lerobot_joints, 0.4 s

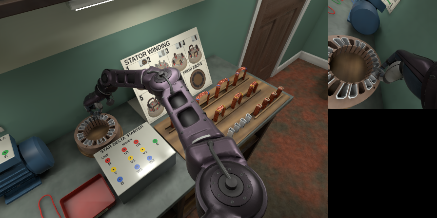R joints 83 53 -105 50 134 -41 -55, 613 -374 87, 7 3 -100, 86 51 7, 2, tips 13 28 104, 13 47 105, 6 37 56, -8 35 49, -18 34 45. Torso joints 658. Base. Camera 106 -46 674, 32 -59 -74, -90 -44 -4
{"j1.pos": 83.1, "j2.pos": 52.8, "j3.pos": -105.1, "j4.pos": 50.0, "j5.pos": 134.1, "j6.pos": -40.7, "j7.pos": -54.6, "grip.pos": 2, "thumb_x.pos": 13.1, "thumb_y.pos": 27.7, "thumb_z.pos": 104.3, "index_x.pos": 13.4, "index_y.pos": 47.4, "index_z.pos": 105.4, "middle_x.pos": 5.7, "middle_y.pos": 37.1, "middle_z.pos": 55.8, "ring_x.pos": -8.1, "ring_y.pos": 35.1, "ring_z.pos": 49.3, "little_x.pos": -17.7, "little_y.pos": 33.8, "little_z.pos": 45.0, "t1.pos": 657.8, "forward.pos": 0.0, "left.pos": 0.0, "turn_left.pos": 0.0}

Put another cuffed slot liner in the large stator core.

{"j1.pos": 81.8, "j2.pos": 52.3, "j3.pos": -104.3, "j4.pos": 49.0, "j5.pos": 134.5, "j6.pos": -40.5, "j7.pos": -55.7, "grip.pos": 1, "thumb_x.pos": 13.9, "thumb_y.pos": 33.8, "thumb_z.pos": 102.8, "index_x.pos": 14.3, "index_y.pos": 41.8, "index_z.pos": 103.5, "middle_x.pos": 5.6, "middle_y.pos": 37.0, "middle_z.pos": 56.4, "ring_x.pos": -8.2, "ring_y.pos": 34.4, "ring_z.pos": 49.8, "little_x.pos": -17.4, "little_y.pos": 33.8, "little_z.pos": 45.1, "t1.pos": 657.8, "forward.pos": -0.1, "left.pos": 0.0, "turn_left.pos": 0.0}
